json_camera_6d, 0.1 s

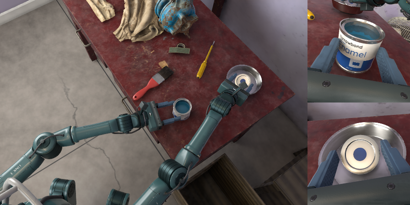R 376 -89 1041, 61 -51 61, 77 58 -28, 69. L 86 34 1006, 95 -22 21, 29 87 -40, 61. Camera 981, -3 -41 -91
{"right": {"position": [0.376, -0.089, 1.041], "rotation": [0.204, -0.636, -0.744, 0.766, 0.577, -0.283], "gripper": 0.069}, "left": {"position": [0.086, 0.034, 1.006], "rotation": [0.090, -0.442, -0.893, 0.290, 0.869, -0.401], "gripper": 0.061}}

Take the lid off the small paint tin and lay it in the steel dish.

{"right": {"position": [0.378, -0.085, 1.049], "rotation": [0.202, -0.633, -0.747, 0.770, 0.574, -0.278], "gripper": 0.056}, "left": {"position": [0.086, 0.034, 1.006], "rotation": [0.090, -0.442, -0.892, 0.289, 0.869, -0.401], "gripper": 0.061}}
